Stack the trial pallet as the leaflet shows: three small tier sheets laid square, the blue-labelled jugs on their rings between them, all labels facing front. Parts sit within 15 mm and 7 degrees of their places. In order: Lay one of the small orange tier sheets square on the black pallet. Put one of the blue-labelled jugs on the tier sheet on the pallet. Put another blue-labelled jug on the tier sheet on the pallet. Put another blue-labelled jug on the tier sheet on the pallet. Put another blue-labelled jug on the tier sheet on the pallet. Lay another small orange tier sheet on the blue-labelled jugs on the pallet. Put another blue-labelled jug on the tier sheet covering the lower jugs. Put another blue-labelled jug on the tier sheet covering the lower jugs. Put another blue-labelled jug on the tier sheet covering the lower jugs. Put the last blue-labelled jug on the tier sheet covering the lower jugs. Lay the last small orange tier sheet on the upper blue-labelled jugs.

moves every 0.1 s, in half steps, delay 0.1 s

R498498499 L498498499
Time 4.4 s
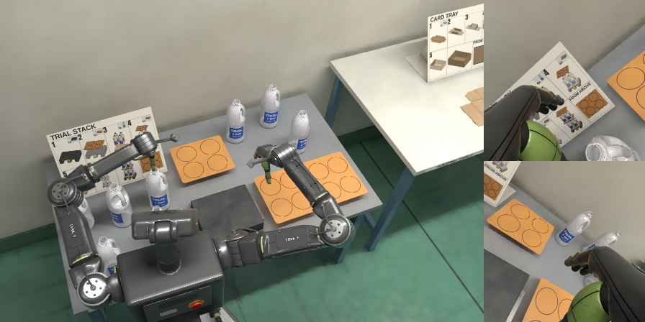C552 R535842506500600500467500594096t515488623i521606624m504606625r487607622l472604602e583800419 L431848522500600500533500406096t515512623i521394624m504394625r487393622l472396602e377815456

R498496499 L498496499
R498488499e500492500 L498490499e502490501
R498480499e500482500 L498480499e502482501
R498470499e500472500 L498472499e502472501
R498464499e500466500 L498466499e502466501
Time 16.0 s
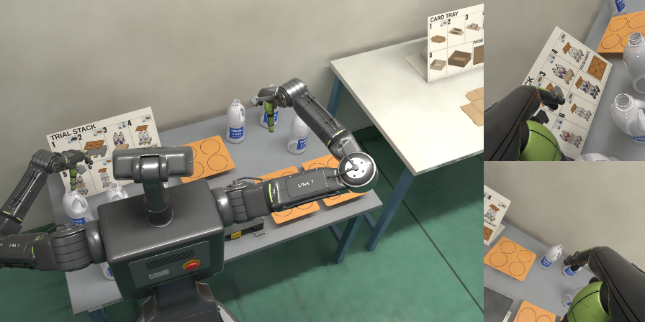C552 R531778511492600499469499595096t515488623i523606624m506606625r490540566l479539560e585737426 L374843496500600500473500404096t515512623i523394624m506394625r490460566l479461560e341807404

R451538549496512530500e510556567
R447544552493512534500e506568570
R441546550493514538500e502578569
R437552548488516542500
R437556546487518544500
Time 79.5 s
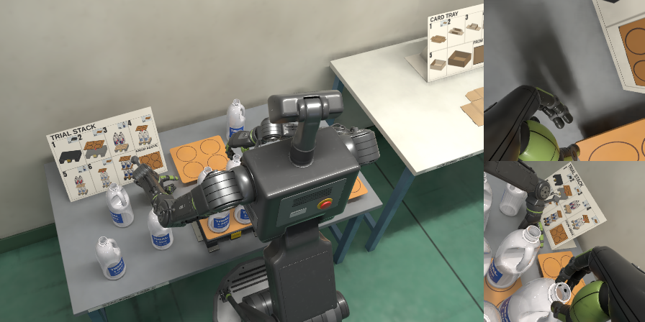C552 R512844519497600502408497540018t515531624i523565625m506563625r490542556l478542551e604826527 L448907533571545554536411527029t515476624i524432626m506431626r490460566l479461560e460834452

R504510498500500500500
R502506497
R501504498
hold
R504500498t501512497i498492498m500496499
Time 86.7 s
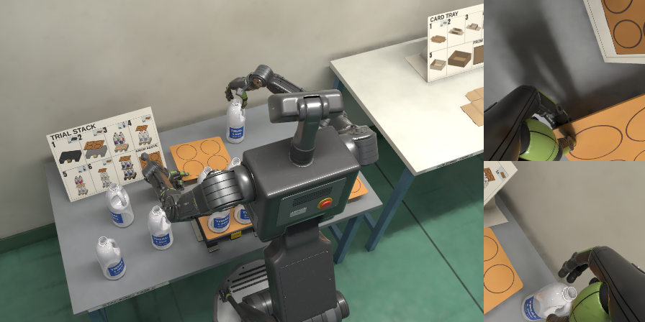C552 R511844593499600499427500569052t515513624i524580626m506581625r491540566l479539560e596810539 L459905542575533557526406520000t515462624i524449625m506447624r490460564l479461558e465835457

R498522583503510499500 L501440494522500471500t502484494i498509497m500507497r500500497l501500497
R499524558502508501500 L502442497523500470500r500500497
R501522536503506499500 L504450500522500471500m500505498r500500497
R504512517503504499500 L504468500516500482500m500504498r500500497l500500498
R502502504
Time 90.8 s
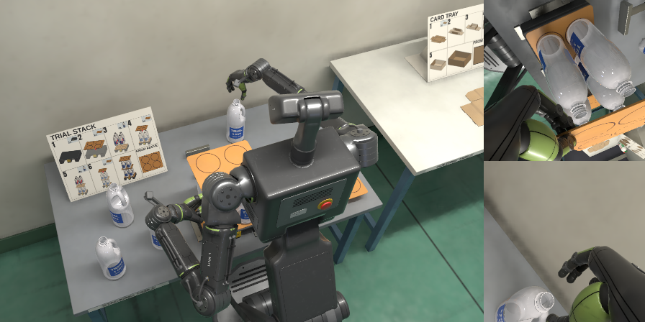C552 R512850610500600500433500574052t515513624i524580626m506581625r491540566l479539560e584803541 L488838473576488564488401496000t515463624i524451625m506448624r490457556l478458551e494830380

L502500497500502500500
L502516497497504498500
L501530498494506494500
L498532499
L501526498
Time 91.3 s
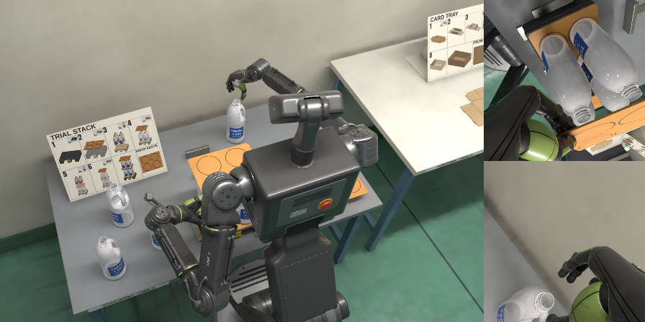C552 R512850610500600500433500574052t515513624i524580626m506581625r491540566l479539560e584803541 L488842473577488562485401499000t515463624i524451625m506448624r490457556l478458551e492830380

L503518499
L504510500t502486495i498507497m500502499
L503506499t501495499i499502499m500501500
Lt500501500i500499500m500499500
Lt500503500i500497500m500497500
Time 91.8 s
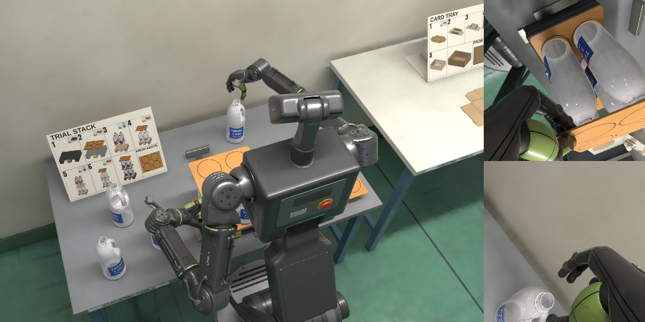C552 R512850610500600500433500574052t515513624i524580626m506581625r491540566l479539560e584803541 L488847473577488562485401499000t515463624i524450625m507448624r490457556l478458551e493831381

Lt500505500i501494501m500495500
Lt500514499i501483500m500484500r500500503l500502504
Lt500511500i500485500m500486501r500501504l500501503
Lt500506500i499488499r500502507l501502506
Li499495500r500501504
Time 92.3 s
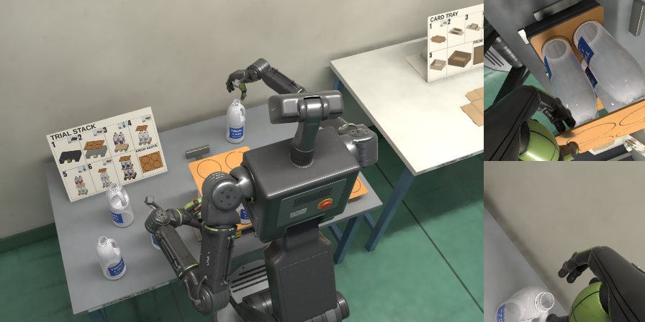C552 R512850610500600500433500574052t515513624i524580626m506581625r491540566l479539560e584803541 L488847473577488562485401500024t515475624i525436625m507435625r490458558l478460553e493831381

R501502498 Lr500499504l500500503
R502526497 L496498495r500500502l500500502
R503552495t500505500i500495500m500495500 L487498487r500500502l500500502
R504554498 L472496473
R503540499t500510500i500490500m500490500 L461494464501502503500t500503500i500497500m500497500r500501501e487490490
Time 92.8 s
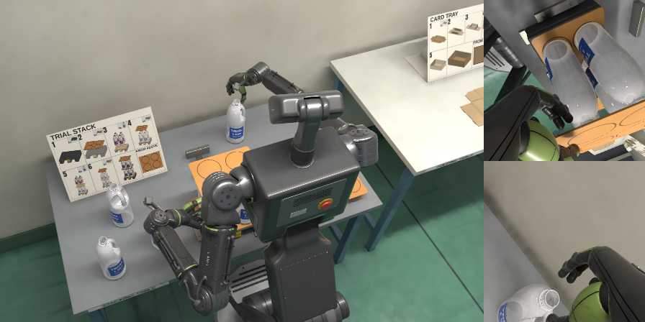C552 R512856610500600500433500574051t515514624i524579626m506580625r491540566l479539560e583805540 L487847472577488562485401500029t515475624i524431625m506432625r490459564l478460558e492830380

R503524499t500502500i500498500m500499500 L466496472508508510500r500501501l500500501
R504512498t501507499i500496499m500497499r499500499l500500498 L476496485517516515500t500505500i500495500m500494500
R503504499t500507500i500490500m500491500r500500501l500500499 L478496494521520520500t500504500r500500501
R503502499t500510500i500488500m500489500l500501500 L476496497521522523500t500505500i500495500m500495500r500500501e460494504
Rt500509501m500489501r500500501l500500501 L471496498523522524500t500504500i500496500m500496500e455492505
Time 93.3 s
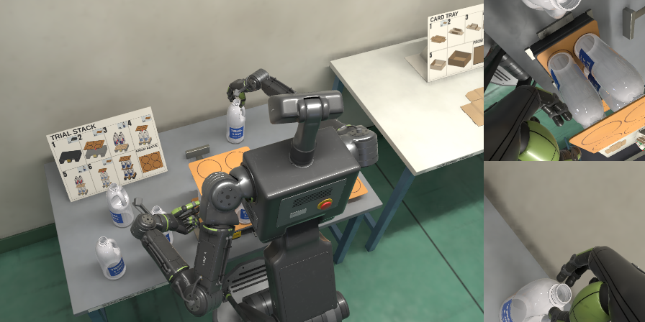C552 R512863610500600500433500574032t515524624i524570625m506571625r490540565l479539559e581806538 L479846466584490553494401491038t515480624i524427625m507426625r490460566l478461560e487829380

Rt500499500i500498499m500495500 L467496501524522522500t500505500i500495500m500495500
Rt501503499i499497499m500499499 L467494503522522521500t500505500i500496500m500496500e455494512
Rt501511496i499494498m500497497r500500497l500500498 L469492504521524523500e443480505
R504490498t501514496l501500497 L466490505521524523500t500502500e444480508
R504478498i499493498m500495498r500500497 L465488507522522521500
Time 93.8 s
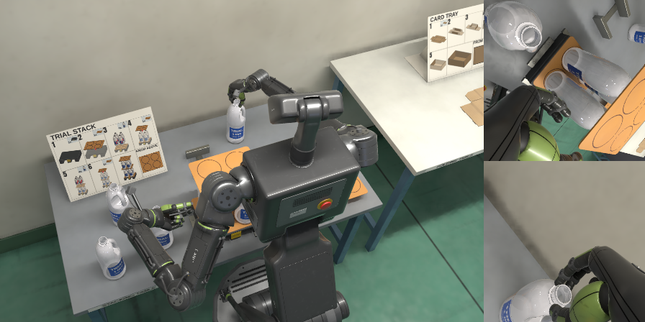C552 R512863610500600500433500574022t515527624i524563625m506564625r490540566l479539559e581806538 L470846466595500533510405469051t515486624i524420625m507420625r490460566l478461560e474826382

R504458498i499492498r500500497l501501497 L466490510522520518500
R504440498r500500497 L469494509518520516500
R504432498t502512497m500494498r500500497l500500498e517478515 L477496507513516513500
R502440497t502513497r500500497l500500498e512478515 L485494505508510510500
R504462498i498492498l500500498 L494496501504504505500
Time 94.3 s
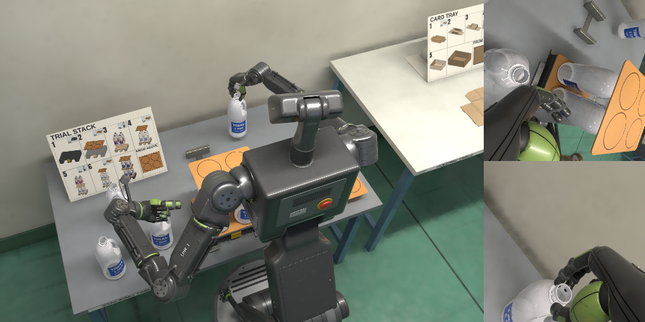C552 R512852610500600501433500574020t515528624i524563626m506564625r490540561l479540555e585804540 L461845468598510515517415451052t515487624i524420625m507420625r490460566l478461560e464825387

Rr500501497l500501498
Rt502514496l500501498 L503498499
hold
Rr499501499
hold
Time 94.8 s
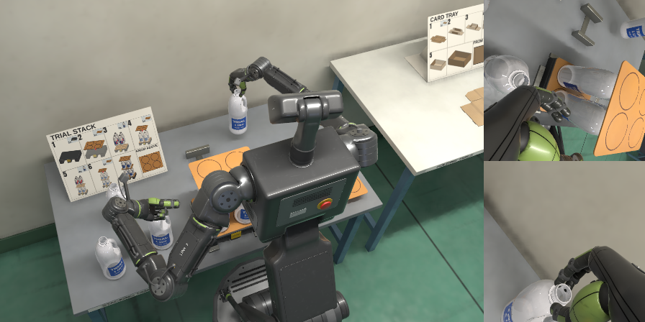C552 R512848609500600500433500574020t515528624i524563626m507564625r490541557l479541552e586803542 L460845468598512513517416449052t515487624i524420625m507420625r490460566l478461560e463825388

R502488497l500501499 L499496502503502502500
R504472498499498502500r500501499 L492496505507508507500
R507454497499496502500 L483494508512514512500e473492514
R511440493499494502500 L475490513515518514500e456478515
R516430486499492502500 L472490515518522516500e451474519
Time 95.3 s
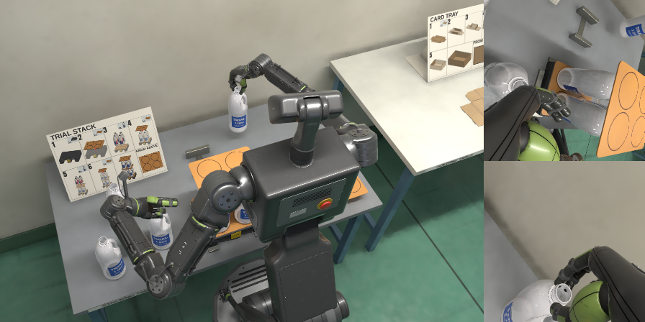C552 R513843609499600500432500573020t515528624i524563626m507564625r490542556l478542551e587801542 L458844469598516509518419444052t515487624i524420625m507420625r490460566l478461560e460824389

R522426480499494502500 L468490518522524518500
R525424478499494502500t501515496i498490497m499494498r500501499 L470492519522526518500
R529428480500492500500t502517495m499493497 L471492517521526520500
R529428483499492502500 L471492517521526520500
R528428482499494502500 L471492520522524518500
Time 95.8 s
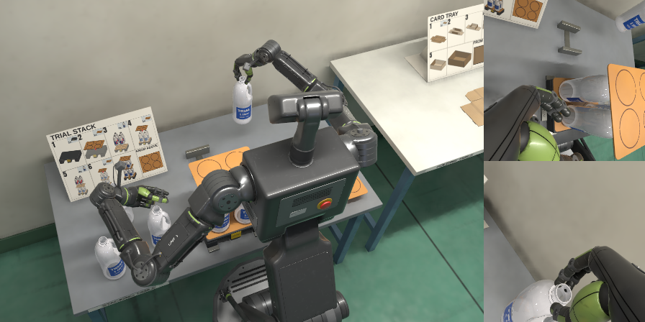C552 R518824605498600500427499568020t515528624i524563626m506563625r490543556l478542551e595797545 L449843473595531491515434426052t515487624i524420625m507420625r490460566l478461560e449820397

R526424481499494502500m500493498 L470492522522524518500
R524424477497492501500 L471492520522526518500
R524422477497492501500 L472492518522526518500e464472527
R524422480499492502500t501515496m500494498 L471492517521526515500e464468525
R526422481499494502500t501513497i499491497m500495498 L469490516521526515500
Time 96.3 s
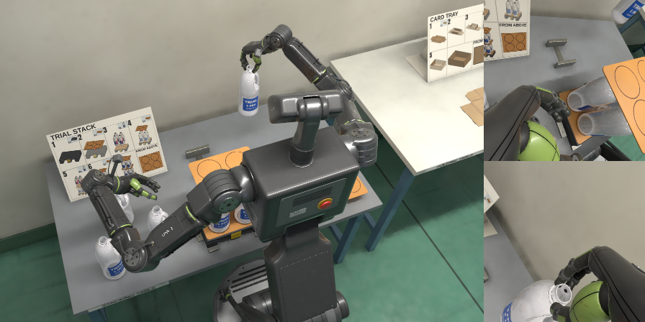C552 R524804599497600499423498563020t515528624i524563626m506563625r490543556l478542551e600791548 L440843479584549477504452412052t515487624i524420625m507420625r490460566l478460560e441816405

R529422480499494502500t501511497i499492497m500496498 L472488518523526516500
R528424482499494502500 L471488520522526518500
R526432481499492502500t501512497i499493498 L471490520520526517500
R520444482 L471492517521526515500e477476530
R516460486498496499500 L472494515523526516500e480474525
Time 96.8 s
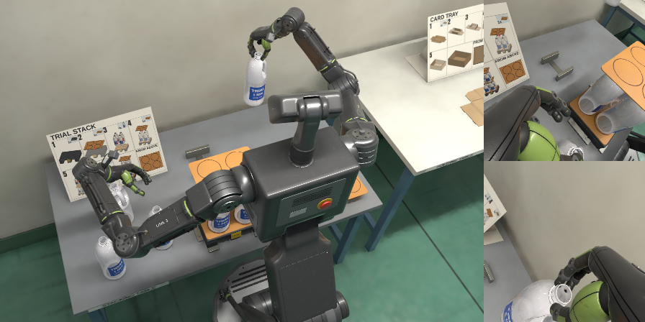C552 R530785595495600498419497559020t515528624i524562625m506563625r490543556l478542551e603782550 L431841484569566469487470406052t515487624i524420625m507420625r490460566l478461560e435812415

R511474490 L470494514523526516500e486484531
R506488494 L472494515521528515500e490494536
R504496498 L472496515521528515500
L469496516521526515500
L469498516521526515500
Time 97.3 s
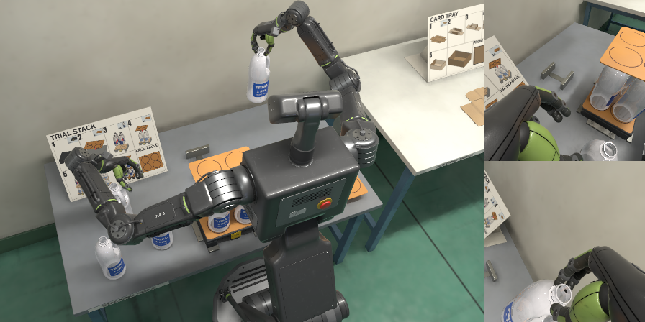C552 R532779593496600498418498557020t515528624i524563626m506563625r490543556l478542551e603779550 L421841488551580469466486407052t515487624i524420625m507420625r490460566l478461560e431808423

L470502514521528515500
L470506514520528517500
L466508517520528517500
L467510515521528515500
L469510512521528515500
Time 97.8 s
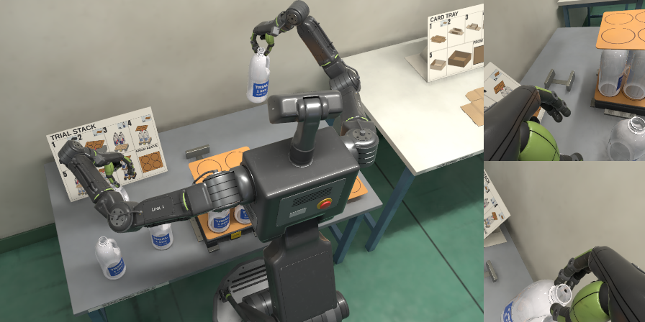C552 R532779593496600498418498557020t515528624i524563626m506563625r490543556l478542551e603779550 L411843493531592475444497417052t515487624i524420625m507420625r490460566l478460560e430806432

L471512508520530517500
L475512506520530517500
L478512505518530516500
L482514503518530516500
L485512502518528513500
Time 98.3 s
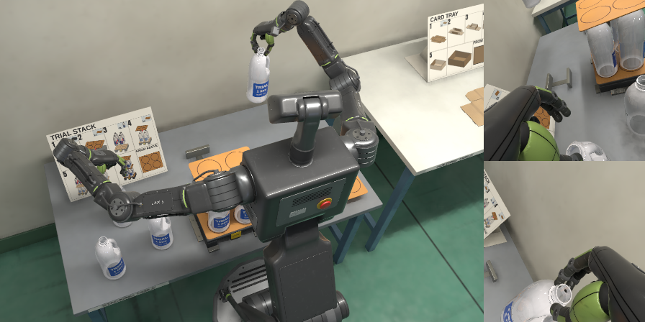C552 R532779593496600498418498557020t515528624i524563626m506563625r490543556l478542551e603779550 L402847496513598487424501435052t515487624i524420625m507420625r490460566l478460560e429804439

L490510501516524512500
L497506501514520511500
L501504498511516509500
L502502497506510506500
hold
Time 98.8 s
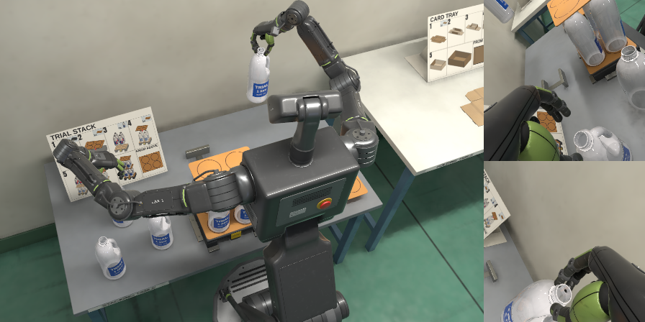C552 R532779593496600498418498557020t515528624i524563626m506563625r490543556l478542551e603779550 L399850497501600499412500453052t515487624i524420625m507420625r490460566l478460560e429804439

hold
hold
L504524498
R501498498 L504550498t500495500i500505500m500505500
L504552500t500494500i499503500m500503500r500500499
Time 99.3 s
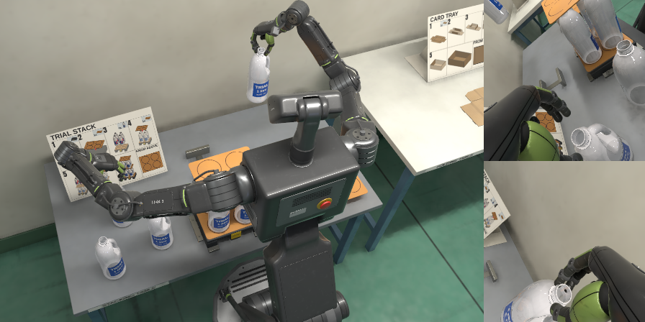C552 R532779593496600498418498557020t515528624i524563626m506563625r490543556l478542551e603779550 L399855497500600500411500454052t515487624i524420625m507420625r490460566l478460560e430804439

L502538501t500495500i500504500m500504500r499500500
L502524501t500490500i500505500m500505500
L503512499t500489500i500511500m500511500
Lt500490500i500512500m500512500
L504500498t500493500r501500500
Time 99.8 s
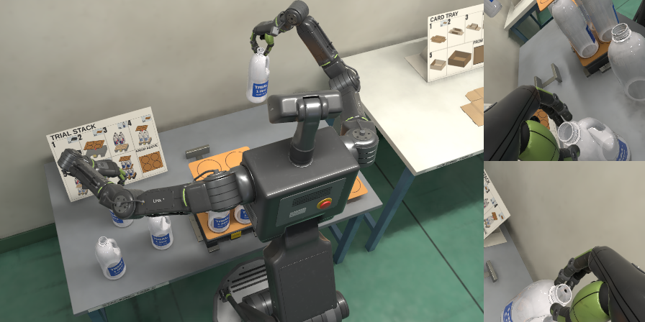C552 R531779593496600498418498557020t515528624i524563626m506563625r490543556l478542551e603779550 L399863498500600500411500454029t515474624i524430626m507430626r489460566l478460560e431807442

L503498499t500496499i500502499m500502499r501500499l501500499
Lt501489497i499503498m499503498r500500497l501500498
R503498499 Lt502483495i499506498m499506497r500500497l501500497
L503496499i499508498r500500497
L503488499i499509498m500508497r500500497l501500498
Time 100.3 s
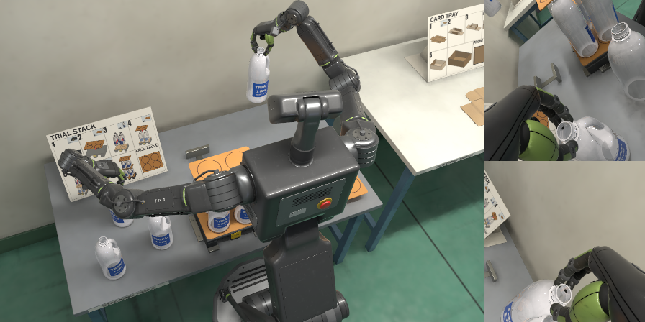C552 R531779593496600498418498557020t515528624i524563626m506563625r490543556l478542551e603779550 L399863498500600500411500454021t515470624i524434625m506434625r490460563l479460557e431807443

L504476500t501485495i498510497m500509497r500500497l500500498
L506456499r500500497l500500498
L504440498m500508497r500500497l500500498
L502434497
L501438498i499509498r500499497l500499498
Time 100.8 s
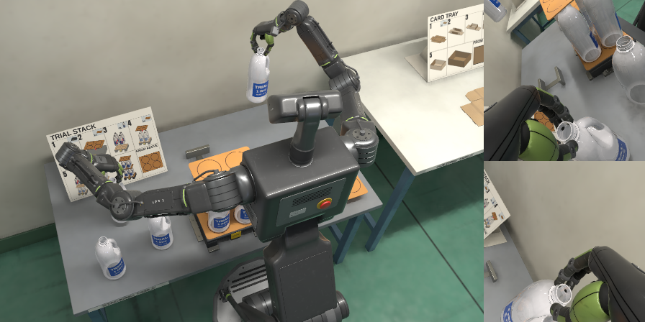C552 R531779593496600498418498557020t515528624i524563626m506563625r490543556l478542551e603779550 L399854498500600500411500454020t515470624i523435625m506435625r490460559l479460554e430805440

L501462498
L503486499
L504496498r499499499l500499498
hold
L506494499
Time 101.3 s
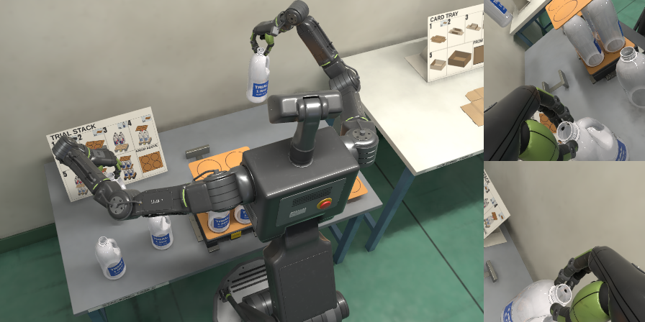C552 R531779593496600498418498557020t515528624i524563626m506563625r490543556l478542551e603779550 L399847498500600500411500454020t515470624i524435625m506435625r490459557l478459552e429803440

L515482507500494500500r500498499
L527466517500486500500
L545452530500482500500
Rt502512497m500497499 L559442541500482500500
L568436549501482498500e502504501
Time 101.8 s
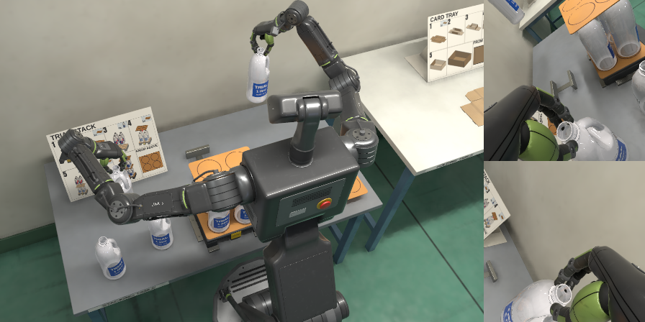C552 R531779593496600498418498557020t515528624i524563626m506563625r490543556l478542551e603779550 L405840503500600500416500446020t515470624i524435625m506435625r490457556l478459551e429804437

Re502492501 L575434553501482498500e504502509
L576436556500480500500
L575440558501480498500
L574440560501480498500
Rt502513497i498492498m500496499 L574438560500480500500
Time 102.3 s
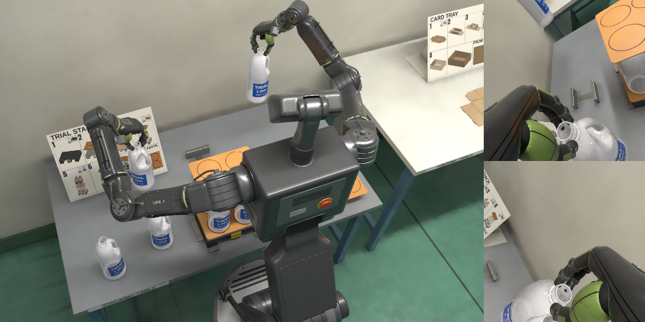C552 R532779593496600497418498557020t515528624i524563626m506563625r490543556l478542551e604778550 L425824518500600500427500432020t515470624i524435625m506435625r490457556l478459551e430805440

L573440561500478500500
Rt501514496i498491497 L573446561501476498500
Rm500495498 L572448566501476498500
L573448568500476500500
L574446567502474501500
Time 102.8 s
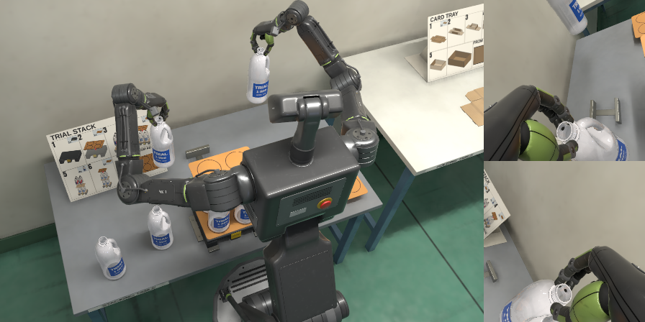C552 R532779593496600498418498557020t515528624i524563626m506564625r490543556l478542551e604778550 L444809535501600499443500418020t515470624i524435625m506435625r490457556l478459551e433804455

L574444562503474499500
L575444558501474498500
L575446558500476500500
L576448563500476500500
L577448569501478498500t500484495
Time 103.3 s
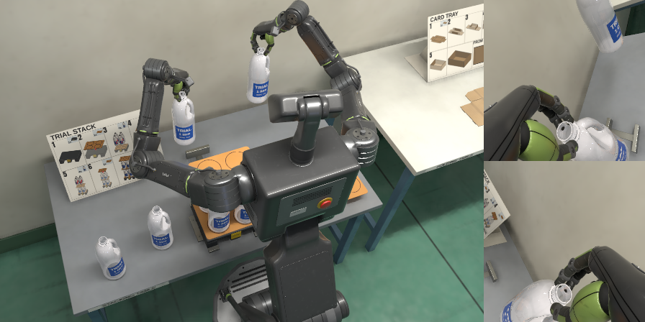C552 R532779593496600498418498557020t515528624i524563626m506563625r490543556l478542551e604778550 L463795552501600500463500407020t515470624i524435625m506435625r490457556l478459551e441798474

L576448568503478499500
L570450562502478501500
L565456554502480501500
L560460547502482501500
L548468537502486501500e536462534
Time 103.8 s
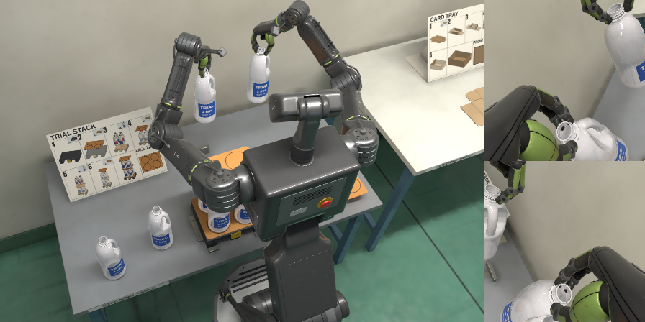C552 R532779593496600497418498557020t515528624i524563626m506563625r490543556l478542551e604778550 L482783569501600500482500402020t514470624i524435625m506435625r490457556l478459551e454786492

L532476524501492498500e519464519
L515488509501496498500e506478509
L504494500
hold
hold
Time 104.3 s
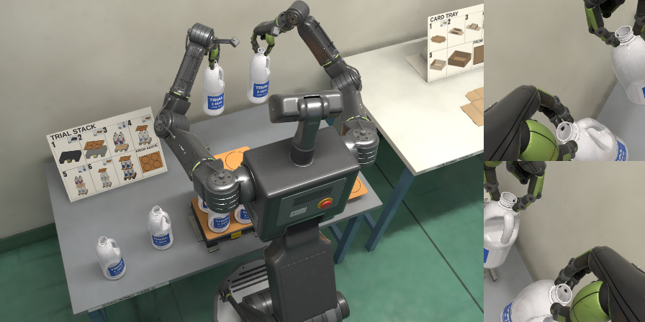C552 R532779593496600497418498557020t515528624i524563626m506563625r490543556l478542551e604779550 L489780574501600500488500401020t514470624i524435625m506435625r490457556l478459551e459779497

hold
hold
L498498496
Lm500507498
hold
hold
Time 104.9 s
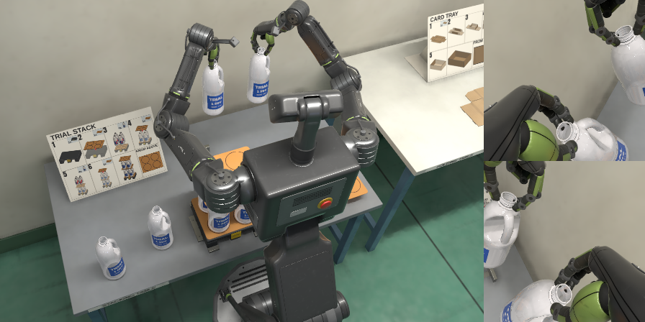C552 R532779593496600497418498557020t515528624i524563626m506563625r490543556l478542551e604779550 L488779574502600500488501401020t514470624i524435625m506435625r490457556l478459551e459779497

B498502500
B491506500
B482513500
L497494486t503484495i498509497 B472520500
B463527500
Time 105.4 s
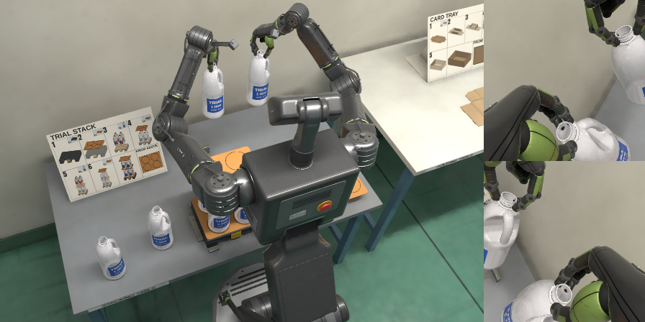C552 R531780588496600497418498557020t515528624i524563626m506563625r490543556l478542551e603779546 L487780570501600500488500401020t514470624i524435625m506435625r490457556l478459551e457779493

B456532500
R498494492501500498500 B451535500
R500498500 B448537500
B447538500
B448538500
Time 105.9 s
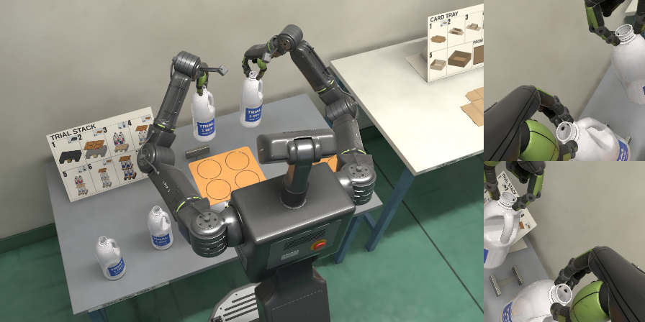C552 R523779556496600498418498557020t515528624i524563626m506563625r490543556l478542551e596778518 L479779538502600500488501401020t515470624i523435625m506435625r490457556l478459551e450779464

B449536500
B453534500
B459530500
B467524500
B475517500
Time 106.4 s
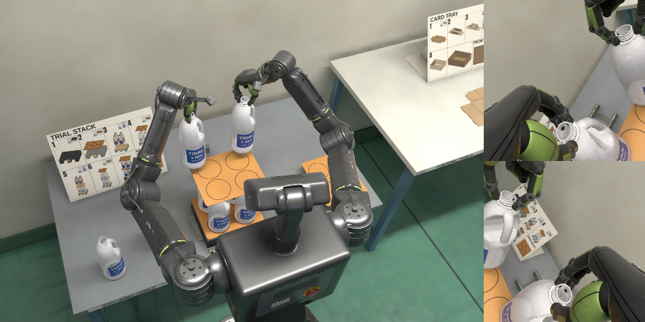C552 R516778526497600498418498557020t515528624i524563626m506563625r490543556l478542551e588778486 L472779507502600501488501401020t515470624i523435625m506435625r490457556l478459551e443779433

B485511500
hold
hold
hold
hold
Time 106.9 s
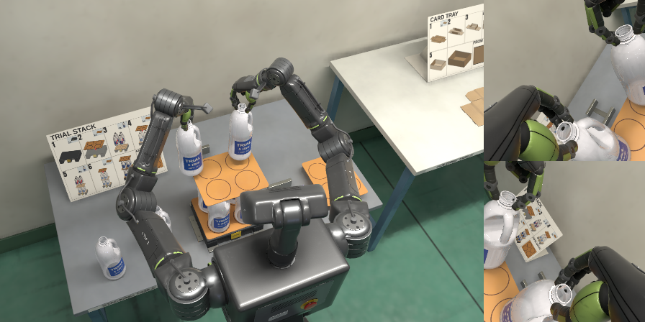C552 R514779521497600497418499557020t515528624i524563626m506563625r490543556l478542551e586778478 L470780502502600500488500401020t515470624i523435625m506435625r490457556l478459551e441779425

hold
hold
hold
hold
hold
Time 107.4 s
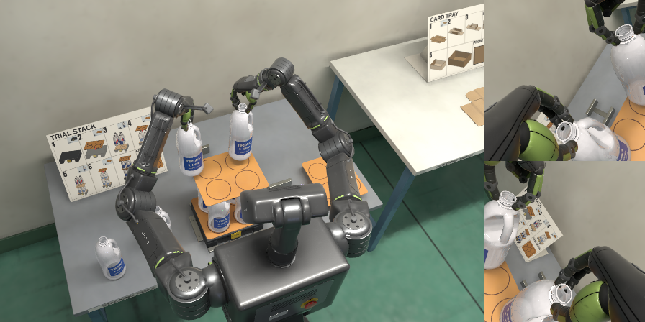C552 R514779520496600498418498557020t515528624i524563626m506563625r490543556l478542551e586778478 L470779501502600501488501401020t515470624i523435625m506435625r490457556l478459551e441779425

hold
R498502492
R496506483502498501500
R494512482
R492516486503498499500
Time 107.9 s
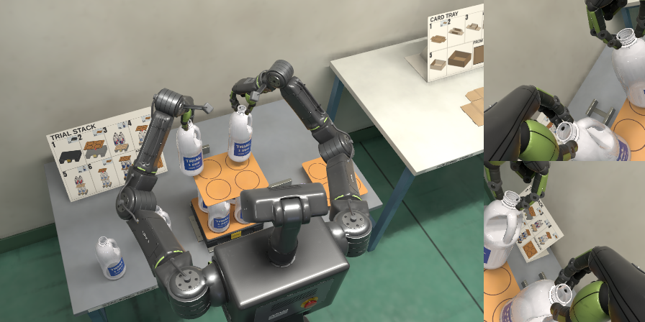C552 R514780519496600498417498556020t515528624i524563626m506563625r490543556l478542551e587779478 L471779502502600500488501401020t515470624i523435625m506435625r490457556l478459551e441779425

R495518490
R496516491
R497512493
R499508494
R500506496
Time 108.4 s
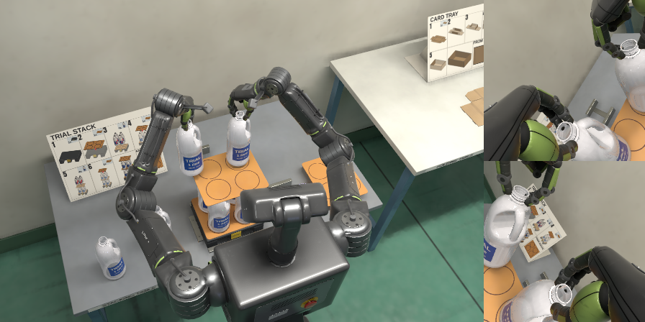C552 R513785517497600499417498556020t515528624i524563626m506563625r490543556l478542551e587783477 L470780502502600500488501401020t515470624i523435625m506435625r490457556l478459551e441779425

hold
R501502498
Rt501510497i499493498m500496498
R499502497t500503499i500498499m500499499
R498500496t500499500i500501500m500501500
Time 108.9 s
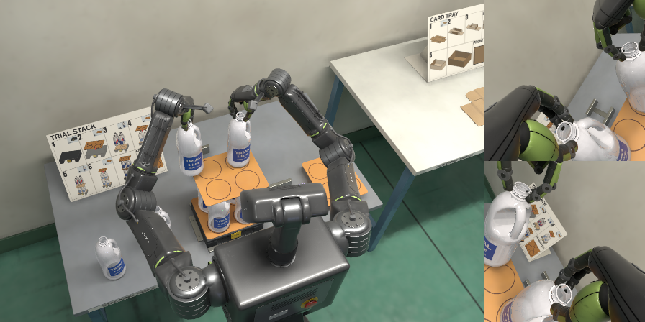C552 R513786517497600499417498556020t514528624i524563626m506563625r490543556l478542551e588784477 L471779502502600500488501401020t515470624i523435625m506435625r490457556l478459551e441779425

Rt500497500i500504500m500504500
Rt500495500i500505500m500505500
Rt501484500i500518499m500517500r500498504l500498504
Rt501488500i500515499m500514500r500499503l500499503
Ri500510500m500510500r500498507l501498506
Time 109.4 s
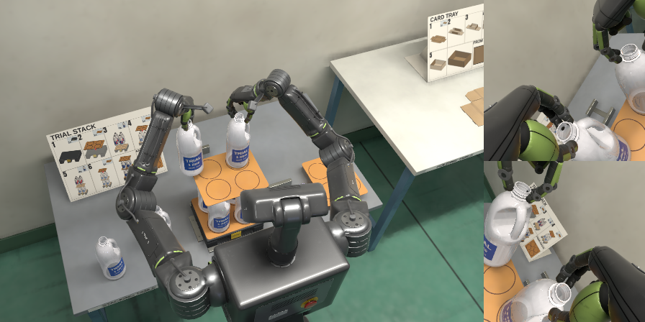C552 R513787517497600499417498556042t515518624i524575625m506575625r490542557l478541552e588784477 L471779502502600500488501401020t515470624i523435625m506435625r490457556l478459551e441779425

Rr500499504l500499503
R499498494l500500503
Rr500500502l500500502
R498498496r500500502
Rr500500502
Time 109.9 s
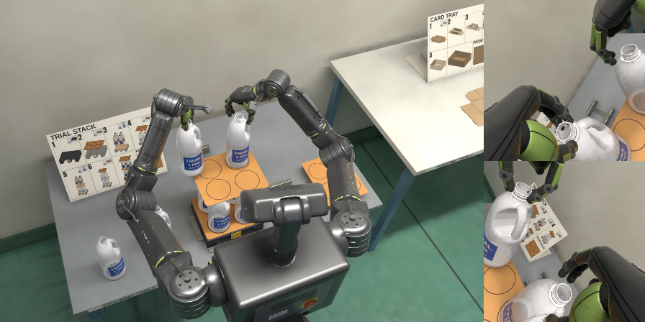C552 R512787517497600499417498556053t515513624i524580626m506580625r490540563l478540558e588784477 L471779502502600500488501401020t515470624i523435625m506435625r490457556l478459551e441779425

Rr500500502l500500501
Rr500500502
R500492496l501500501
R500484496
R499470497 L509494501
R497454498 L526488511502498501500e511478509
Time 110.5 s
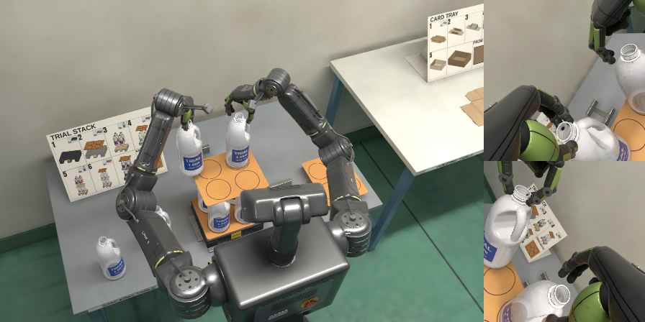C552 R512785517497600499417498556053t515513624i524580626m506580625r490540566l479539559e587783477 L471779502502600500488501401020t515470624i523435625m506435625r490457556l478459551e441779425

R501452479502498501500 L543484522e521466515
R511464448506496501500 L553486528502496504500e536470522
R515482434507498500500 L552494523e537484520
R511496441506498499500 L540508508
R504496460 L523510498
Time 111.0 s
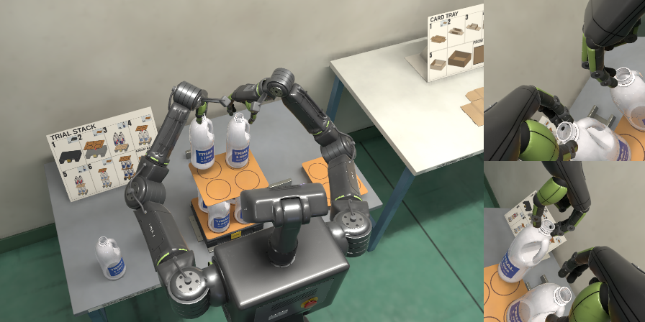C552 R514776508496600503416495554053t515513624i524580626m506580625r490540566l479539559e588781478 L482778508499600501490501401020t515470624i523435625m506435625r490457556l478459551e447773429

R498500480
hold
hold
hold
L504504493502500501500
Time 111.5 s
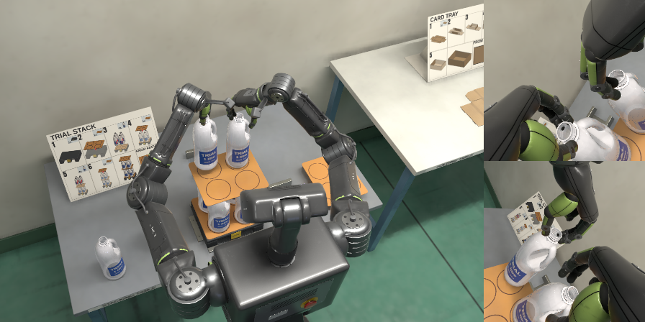C552 R514777504496600503416495554053t515513624i524580626m506580625r490540566l479539559e589781477 L484779508500600502490502401020t515470624i523435625m506435625r490457556l478459551e449774429

L509510489
L509514489
L505516491500498500500
L502516492
L502514492
